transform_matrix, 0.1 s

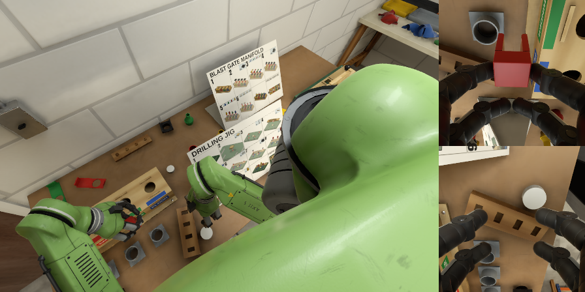R 224 -78 160, -1 15 -99, -100 -5 0, 44, tips 19 -30 146, 18 30 147, -18 30 146, -18 -30 146. L 333 108 179, 0 -30 -96, 100 0 0, 27, tips 18 21 146, 18 -22 147, -18 -8 142, -18 9 143. Base. Camera 84 -40 818, 40 -31 -86, -61 -79 0
right matrix: 0.049 -0.999 -0.007 0.224 -0.988 -0.050 0.149 -0.078 -0.149 0.000 -0.989 0.160; gripper: 0.044; thumb: 0.019 -0.030 0.146; index: 0.018 0.030 0.147; middle: -0.018 0.030 0.146; ring: -0.018 -0.030 0.146
left matrix: 0.001 1.000 -0.001 0.333 0.955 -0.002 -0.296 0.108 -0.296 -0.001 -0.955 0.179; gripper: 0.027; thumb: 0.018 0.021 0.146; index: 0.018 -0.022 0.147; middle: -0.018 -0.008 0.142; ring: -0.018 0.009 0.143
base: 0.000 0.000 0.000

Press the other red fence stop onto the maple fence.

right matrix: 0.050 -0.999 -0.009 0.226 -0.988 -0.051 0.147 -0.076 -0.147 0.001 -0.989 0.160; gripper: 0.043; thumb: 0.019 -0.030 0.147; index: 0.018 0.029 0.146; middle: -0.018 0.029 0.146
left matrix: 0.001 1.000 -0.002 0.334 0.955 -0.002 -0.296 0.110 -0.296 -0.002 -0.955 0.178; gripper: 0.012; thumb: 0.018 0.012 0.143; index: 0.018 -0.009 0.143
base: -0.007 -0.013 0.000
